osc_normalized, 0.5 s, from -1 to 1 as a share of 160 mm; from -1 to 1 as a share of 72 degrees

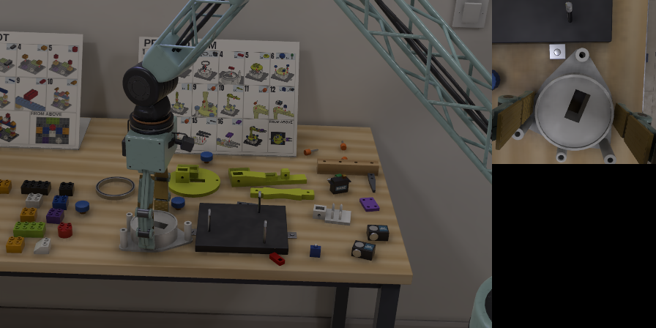R 760 -337 833, 0 0 -100, 14 99 0, 116. Base. Camera 579 1164 1813, -1 -88 -48, -100 -1 4

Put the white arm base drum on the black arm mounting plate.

[0.000, 0.000, 0.000, 0.000, 0.000, 0.000, 0.00, 0.000, 0.000, 0.000]
